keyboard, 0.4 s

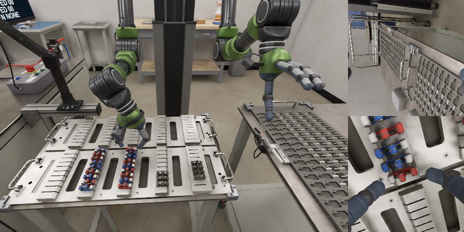R -149 450 423, -14 99 -1, -98 -14 17, 69, tips 0 -34 146, 12 31 147, -12 74 147. L 272 208 335, 6 47 -88, -3 88 47, 126, tips 0 75 145, 12 -74 147, -12 -74 147. Base. Camera 512, 1 61 80, 100 -2 0

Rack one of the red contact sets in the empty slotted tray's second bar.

R> f9
